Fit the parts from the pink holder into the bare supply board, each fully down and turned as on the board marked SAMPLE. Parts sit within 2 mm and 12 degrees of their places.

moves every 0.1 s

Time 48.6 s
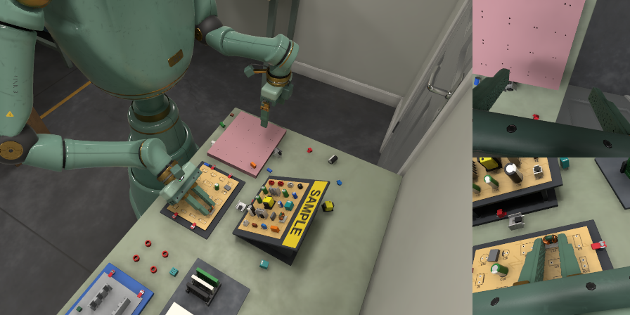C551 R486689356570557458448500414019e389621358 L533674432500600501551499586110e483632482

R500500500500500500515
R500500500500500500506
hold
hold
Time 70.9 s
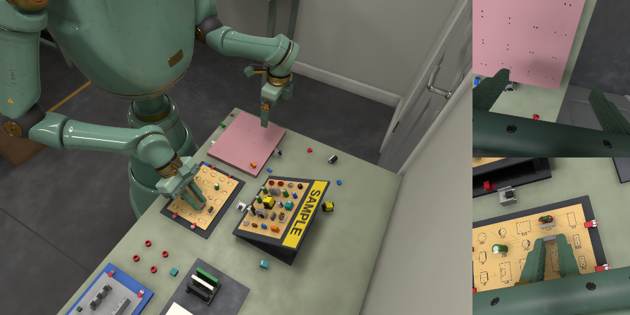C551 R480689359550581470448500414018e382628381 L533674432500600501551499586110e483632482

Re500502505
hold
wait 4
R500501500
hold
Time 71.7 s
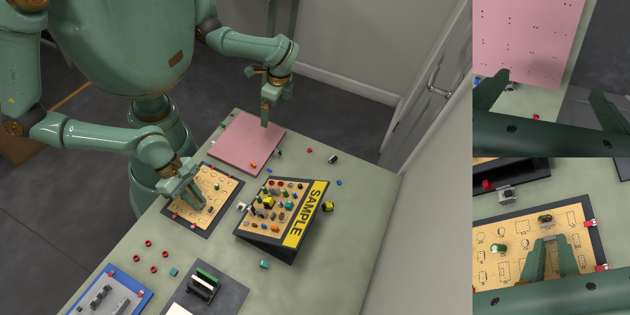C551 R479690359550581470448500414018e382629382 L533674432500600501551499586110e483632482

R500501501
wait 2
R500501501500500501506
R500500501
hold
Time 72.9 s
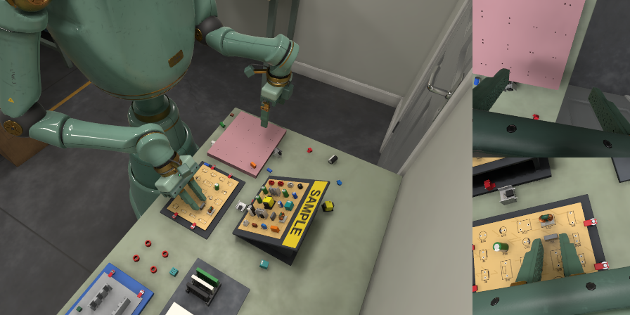C551 R479688360549581470448499414026e382629382 L533674432500600501551499586110e483632482

R497475501500501500500
R499482501502507500500
R503493499503514501500
R505498498504517501500
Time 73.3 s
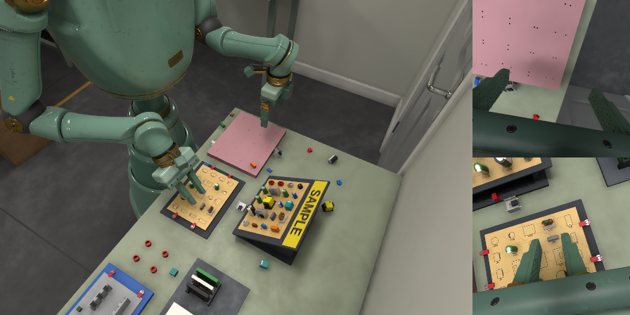C551 R479681360546582467440501420028e383630387 L533674432500600501551499586110e483632482

R504498499504517501500
R503498499504517501500
R504498499504517501505e523506528
R504498499504517501500
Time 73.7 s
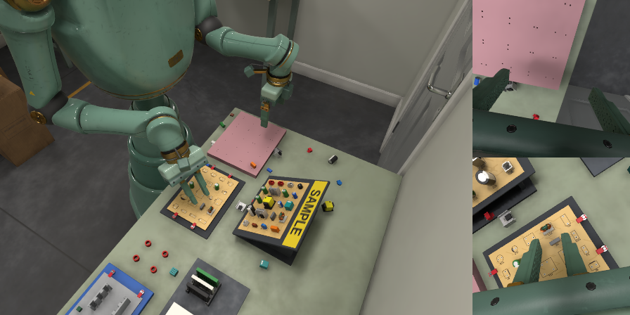C551 R480680359536585462421505439033e391633398 L533674432500600501551499586110e483632482

R504499500504517502497
R504499500504517502500
R503498500503516501500e521501512
R502498500502510500500e508501494
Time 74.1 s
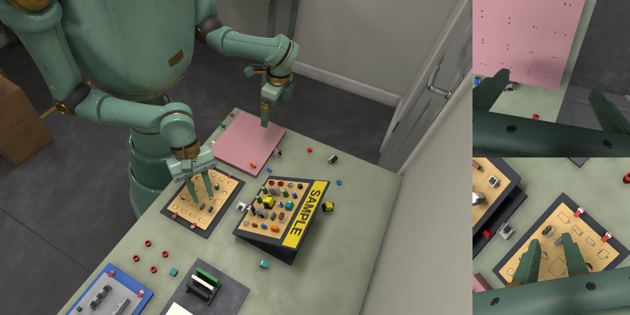C551 R482679359524588460408507461030e402634406 L533674432500600501551499586110e483632482

Re497502478
Re493501471
R500500500500501500500e496500473
R501499501502507501500e507500491
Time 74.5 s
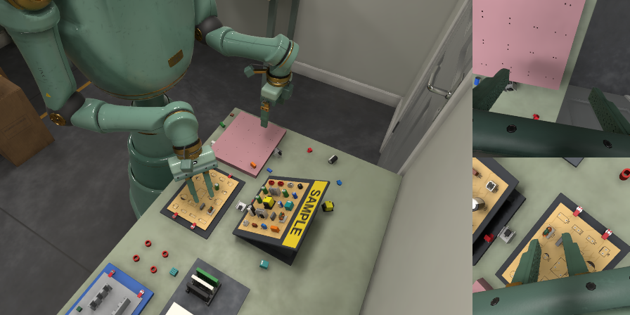C551 R482679359522588459407507465030e400634396 L533674432500600501551499586110e483632482

R503498500504513501500e518501511
R504498500505516501500e524501519
R504499501504516501500e523501516
R503498501502510501500e512501499
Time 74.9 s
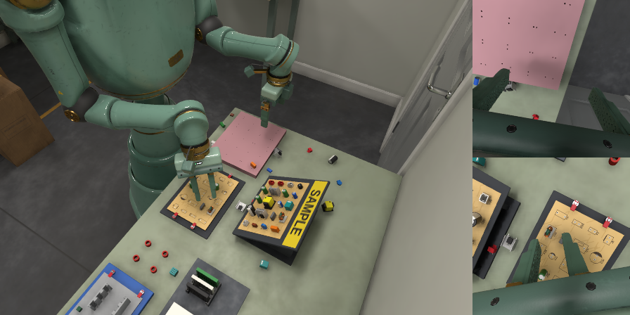C551 R484679360512591461401507486030e408635401 L533674432500600501551499586110e483632482

Re500500481
Re494499473
R500500500501502500505e497499477
R502500500502508500500e509500495
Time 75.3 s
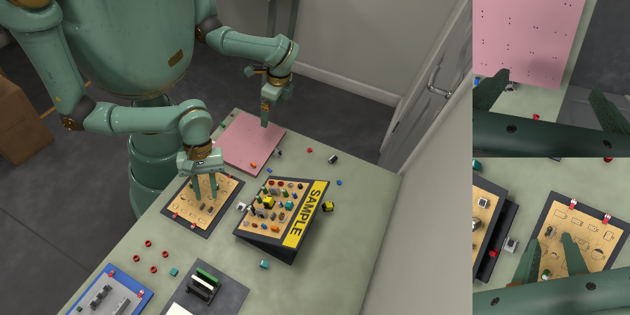C551 R484678360510592461401507490036e408635392 L533674432500600501551499586110e483632482

R503499500504514501497e518501511
R504498501505517501500
R504498501504517501500
R503499500504517501500e522497509
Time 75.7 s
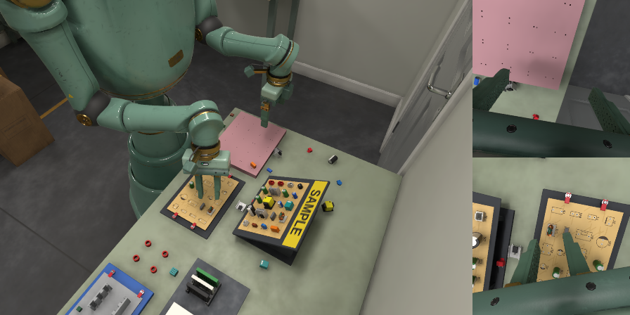C551 R486678360500594466401506514033e417635398 L533674432500600501551499586110e483632482

R503499501504515501500e517497499
R502498501502508501500e506499488
Re498500479
R500499499500500500504e495500474
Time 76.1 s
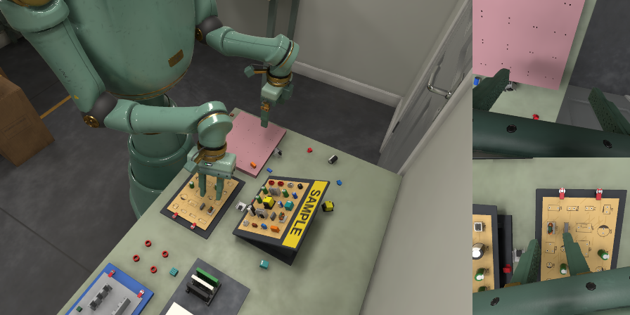C551 R487678360495595469404504528033e420634394 L533674432500600501551499586110e483632482

R501500500501505500500e501499484
R502499501503511501500
R503498502504515501497
R504497502504517501500
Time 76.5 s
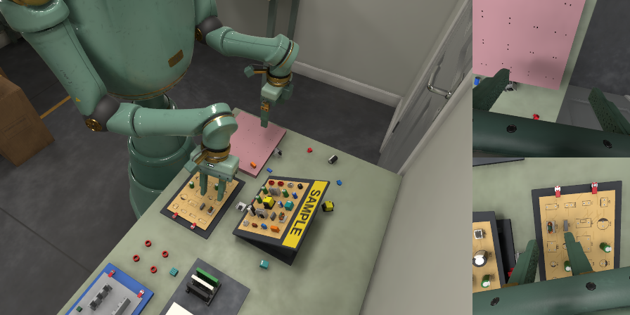C551 R488677361490596474409502541034e424633392 L533674432500600501551499586110e483632482

R503498502503513501500
hold
hold
hold
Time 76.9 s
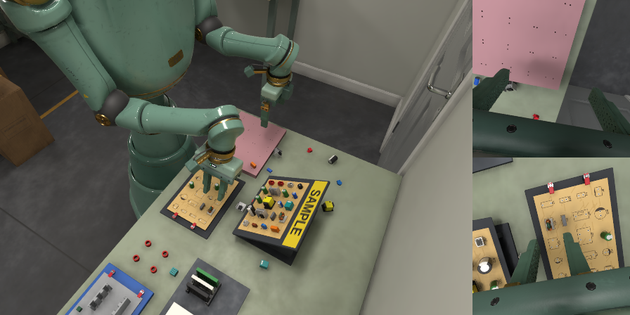C551 R489677361486596478414500552034e428632395 L533674432500600501551499586110e483632482

hold
R502500500501507498500
R505501500501514497500e507498500
R506501500501517497500e508498496
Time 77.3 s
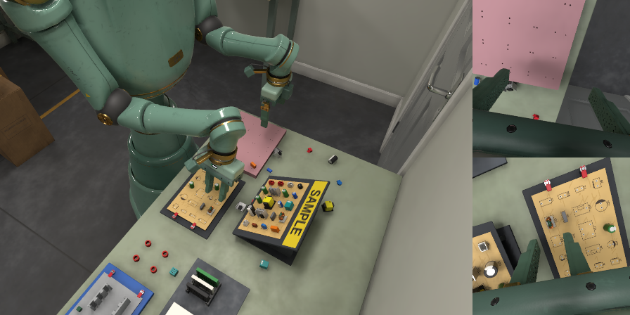C551 R490677361486597480422502563034e430632395 L533674432500600501551499586110e483632482

R505502500501517497500e507498498
R506502500501516497500e507498498
R506501501501516497500e507498496
R506501501501517497500e506498498
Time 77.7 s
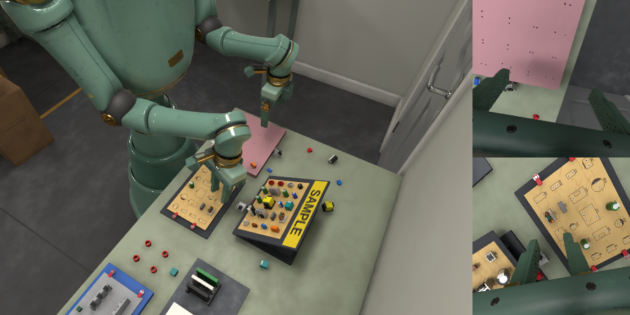C551 R493678361486598485441504580034e433631394 L533674432500600501551499586110e483632482

R506502500501517497505e506497498
R507502500500516497500e506497499
R506501501500516497497e505498498
R507501501501516497500e504499496
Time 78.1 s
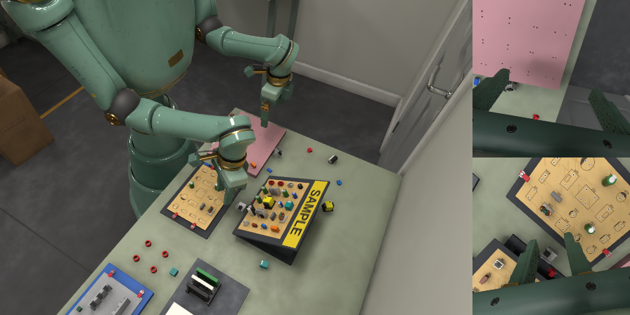C551 R496679362487599489463505593036e435630393 L533674432500600501551499586110e483632482

R507501500501516497500e505498498
R506501500501517497500e505498501
R506502501501517496500e504498499
R507502501501516496500e502499496
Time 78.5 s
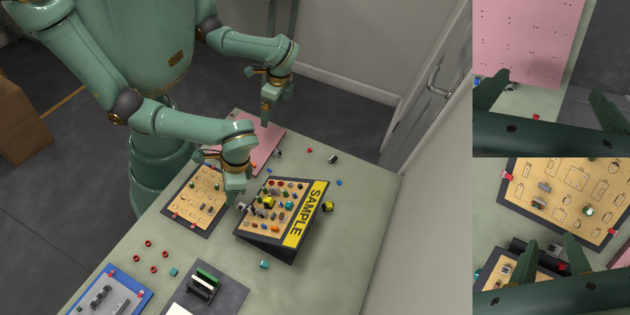C551 R499680362490599494488505599036e438629393 L533674432500600501551499586110e483632482

R507501500501516497500e503499497
R506501500501516497500
R506501501501517497500
R506501501501517497500
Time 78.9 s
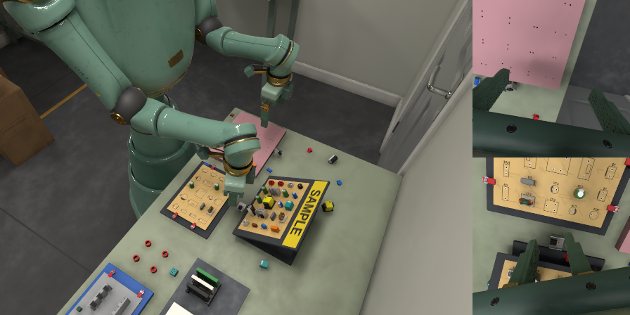C551 R502681362493600498514503599036e440629393 L533674432500600501551499586110e483632482

R506501500501516497500e502498498
R507501500500516497500e500499494
R507501499500516497500e501499496
R507501500501517496500
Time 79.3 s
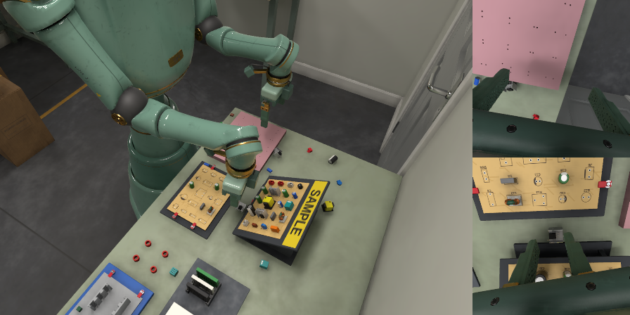C551 R506681361498600499538502592036e441628391 L533674432500600501551499586110e483632482

R507503500501515497500
R506515499500509498500
R505525499500503499500
R502518498
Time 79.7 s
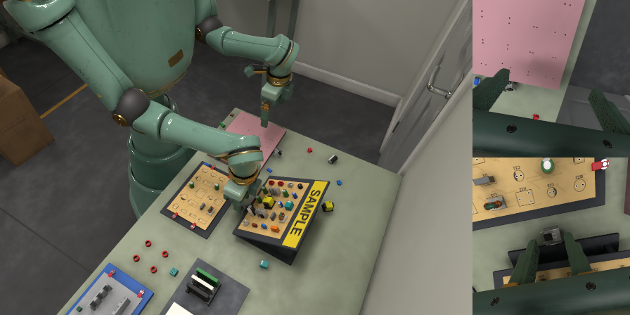C551 R508688361499600500549500587036e442627390 L533674432500600501551499586110e483632482

R500506499
hold
hold
R500504500
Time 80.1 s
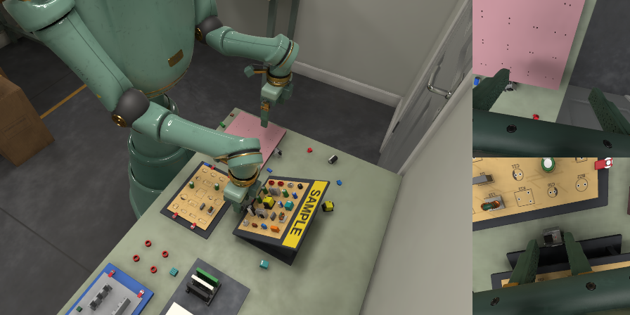C551 R508689361500600500548500587036e441627389 L533674432500600501551499586110e483632482

R500509501
R499511501
R499510500
hold
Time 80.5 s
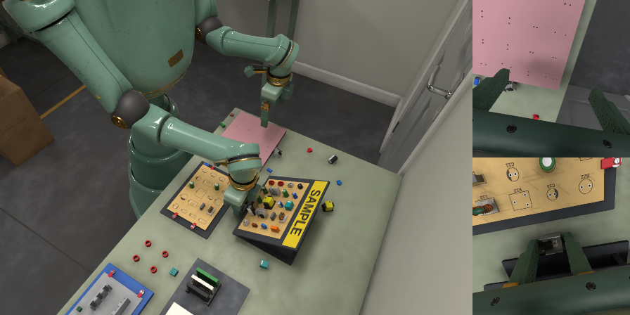C551 R508694361500600500548500588036e441627388 L533674432500600501551499586110e483632482

R500501500
hold
hold
R499500500500500500497
hold
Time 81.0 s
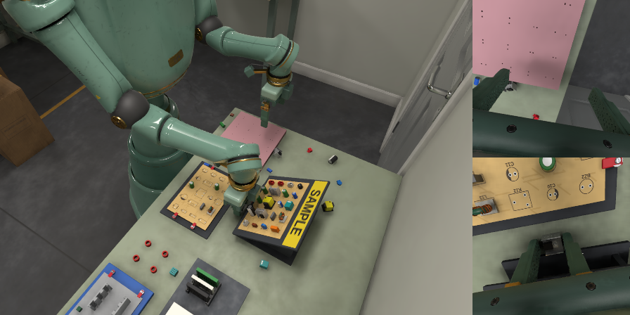C551 R508694361500600500548500588033e441627388 L533674432500600501551499586110e483632482

R500500500500500500497
hold
R500499501500500500497
hold
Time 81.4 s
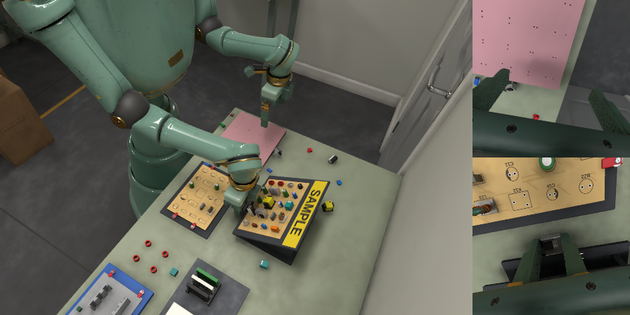C551 R508694361500600500548500588028e441627388 L533674432500600501551499586110e483632482

R500500500500500500497
hold
hold
R499499500
hold
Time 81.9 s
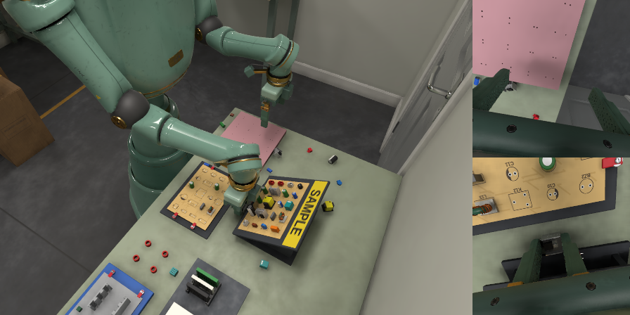C551 R508694361500600500548500588028e441627388 L533674432500600501551499586110e483632482

hold
R500485501
R499472501
R492474501500495500500
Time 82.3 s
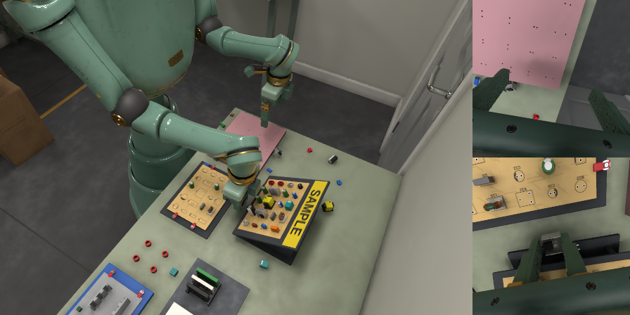C551 R508686361501600500548500588028e441628390 L533674432500600501551499586110e483632482

R485483501500491500500
R481487501500489500500
R481489501500488501500
R483493502500486501500
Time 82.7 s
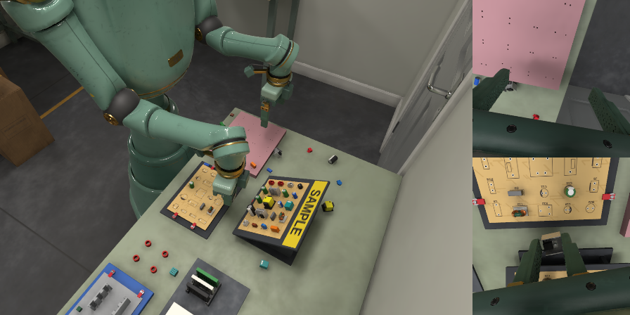C551 R500681362501600500532500595028e435630394 L533674432500600501551499586110e483632482

R485498501500484501500
R487500500500484500500e485504493
R487501500500484500500e485504492
R487501501500484500500e486504494
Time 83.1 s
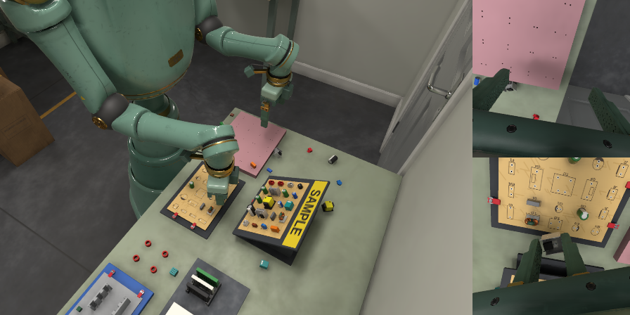C551 R494681362500600500507500600028e428632392 L533674432500600501551499586110e483632482

R488500501500484500500e486503494
R487500500500484501500
R486500501500484501500
R486501500500484500500
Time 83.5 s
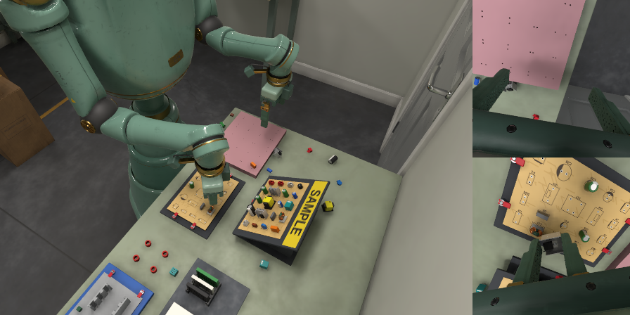C551 R488681363500600499483501598028e422633390 L533674432500600501551499586110e483632482

R487500500500484500500
R487500500500484500500
R488500500500484500500
R487500500500484500500
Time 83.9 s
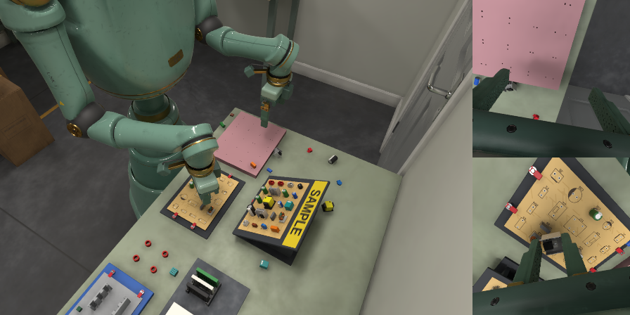C551 R482681363500600499459501591028e415634386 L533674432500600501551499586110e483632482

R487500500500484500500
R487500500500484501500
R488500499500484501500
R489500499500484500500
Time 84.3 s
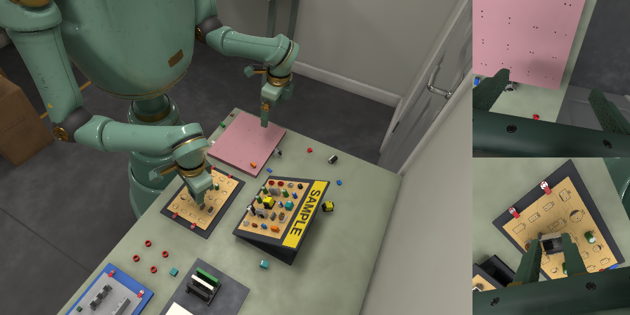C551 R476681362500600499438501578028e408633382 L533674432500600501551499586110e483632482

R488500500500484500500
R487500499500484500500
R487500500500484500500
R488500500500484500500
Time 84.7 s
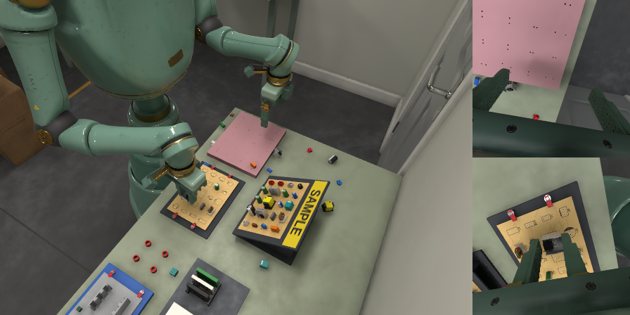C551 R471682362500600498420501560028e401632378 L533674432500600501551499586110e483632482

R489502499500486500500
R493514500500491500500
R496524500
R499517500
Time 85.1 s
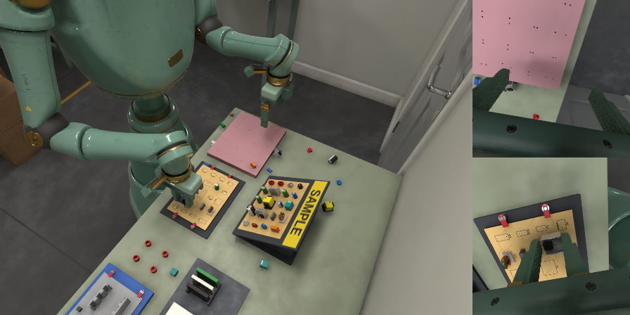C551 R468688362500600498414501551028e397631375 L533674432500600501551499586110e483632482

R500505500
R500500500
hold
R500500500
R501502500
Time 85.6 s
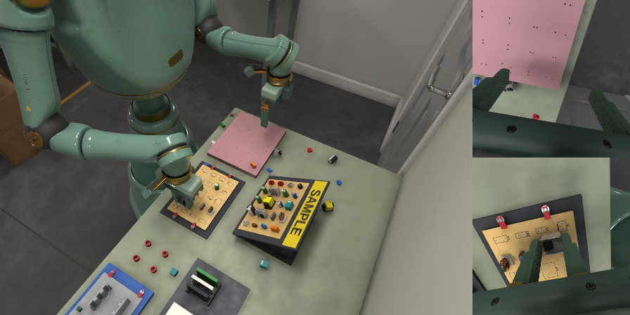C551 R468689362500600498414501551028e397631375 L533674432500600501551499586110e483632482

R501503501501500501500
R500503501
R500502501
R500501500
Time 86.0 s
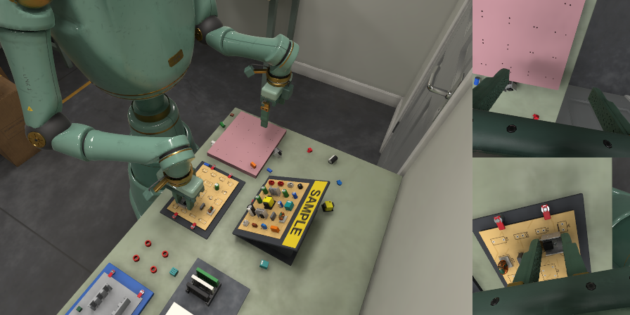C551 R468690362499600499414500551028e398631375 L533674432500600501551499586110e483632482

hold
R500500500
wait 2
R500500500500501500514
R500500500500501500507
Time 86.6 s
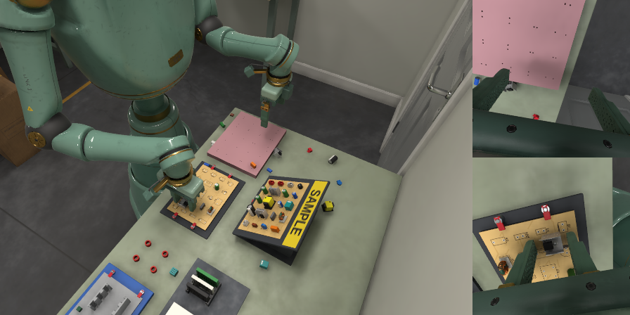C551 R468691362499600499415500552042e398631375 L533674432500600501551499586110e483632482

R500500500500500500497
hold
R500500501500500500497
hold
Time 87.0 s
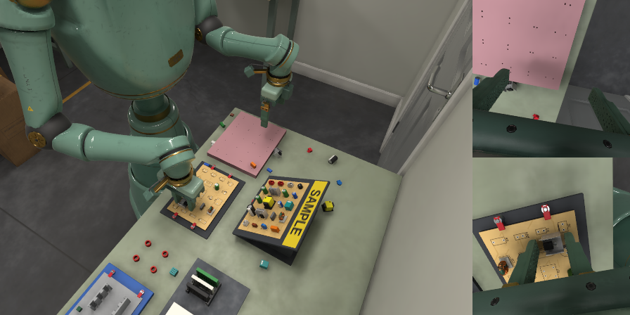C551 R469691362499600499415500552036e398631375 L533674432500600501551499586110e483632482

hold
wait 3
R500492500500500500503
R500485500500501499500
R500488500501506496497
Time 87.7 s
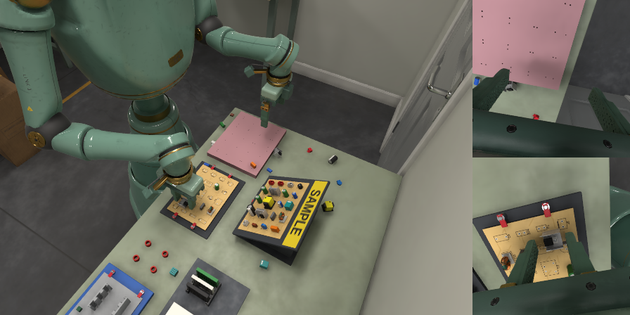C551 R469687362500600499415500553039e398631375 L533674432500600501551499586110e483632482

R499495500502512493500
R499498500502514492500
R499499500502515492500
R499499501502515491500e486500513
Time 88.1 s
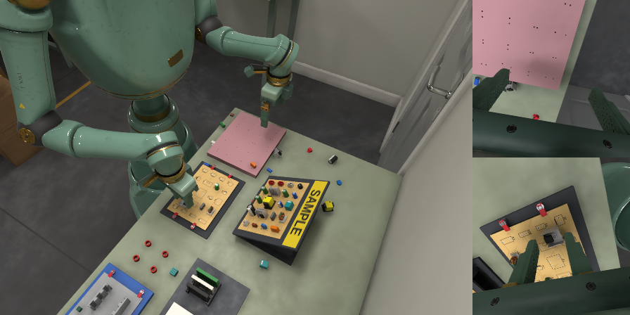C551 R468686362511599501428507569036e392630377 L533674432500600501551499586110e483632482

R499499501502514491500
R499499501502515491503
R499498500502515492500
R499498500502515492497
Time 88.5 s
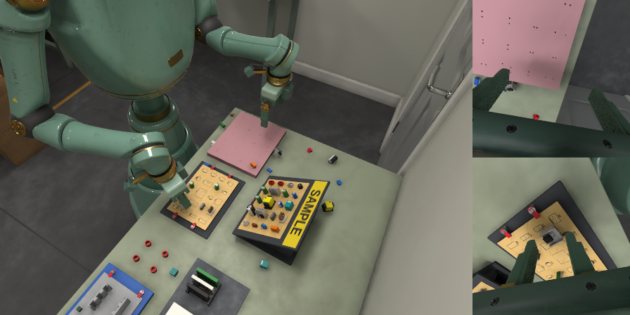C551 R468686362524597500446513583039e386630383 L533674432500600501551499586110e483632482

R499499501502514491500
R499499501502514491497
R499499500502515491500
R499499500502515491500
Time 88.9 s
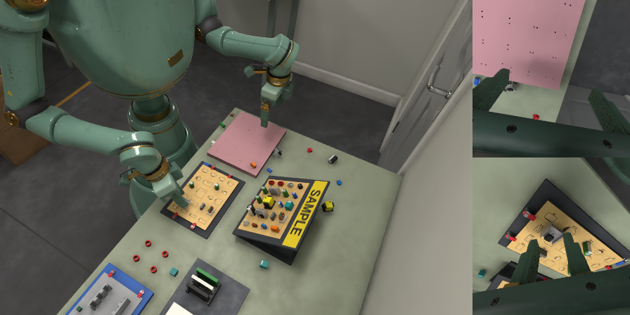C551 R468685363537593496468516593033e381629390 L533674432500600501551499586110e483632482

R499499500502515492500
R499499501502514492500e494499523
R500499501502514491500
R500498501502515491500
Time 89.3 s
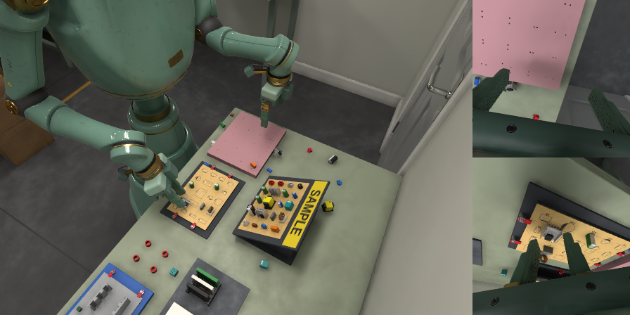C551 R468685363547588490492515598033e378629399 L533674432500600501551499586110e483632482

R499498501502515491503
R499499501502515492500
R499499500502515492497
R500499501502515491500
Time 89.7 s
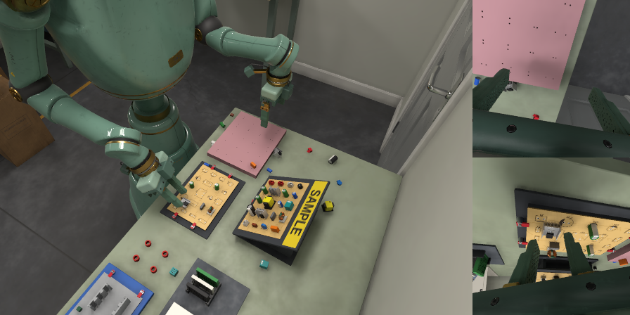C551 R468684363555582481516511598033e377627410 L533674432500600501551499586110e483632482

R499499501502514492500
R499499500501508495500e498497508
R500500500e492498492
R500500500500501499500e491498487
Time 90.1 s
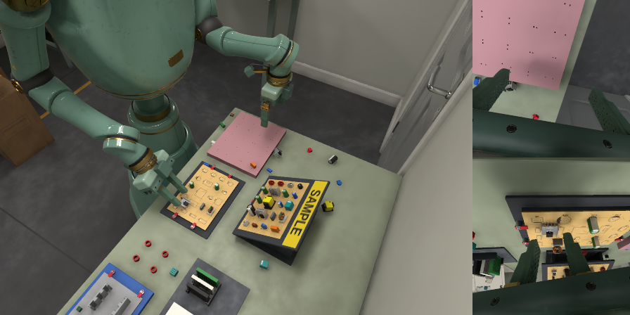C551 R468684363558578475530508595033e376626413 L533674432500600501551499586110e483632482

R500500500501506497503e496498501
R499499500502512493500
R499498500502515491497
R499499501502514492500
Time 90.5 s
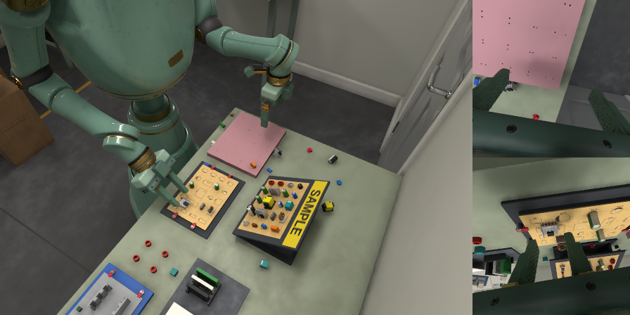C551 R468684363560573468544502590034e376624418 L533674432500600501551499586110e483632482

R500501501501508495500
R500502500
hold
hold
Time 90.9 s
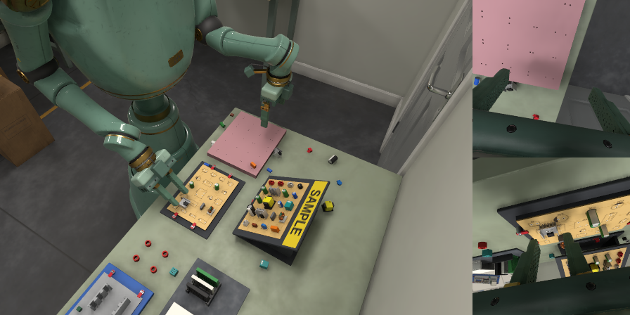C551 R468684363561571465551499586033e378624422 L533674432500600501551499586110e483632482

R500500501500500500503
hold
R500500500500500500497
hold
